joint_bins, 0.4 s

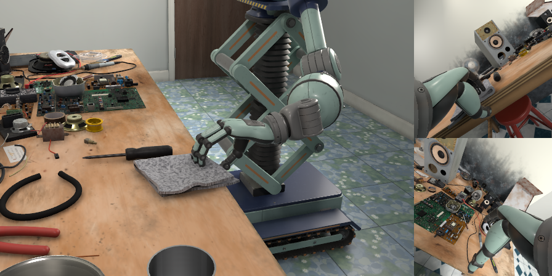R joints 97 16 -77 107 -117 102 -95, 506 30 278, 0 0 -100, 100 0 0, 96, tips 15 -12 123, 21 106 124, 4 106 125, -13 107 122. L joints 5 41 44 57 98 -56 -80, 477 712 4, 63 0 -77, -77 3 -63, 40, tips 15 -21 124, 21 -77 125, 4 -76 125, -13 -72 122. Torso joints 286. Camera 721 1451 404, -28 -87 -41, -95 30 2

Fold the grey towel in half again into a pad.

128 128 128 128 128 128 128 255 128 128 128 128 128 128 128 128 128 128 128 128 124 128 130 132 128 127 131 74 128 125 128 128 133 128 128 133 128 128 133 127 128
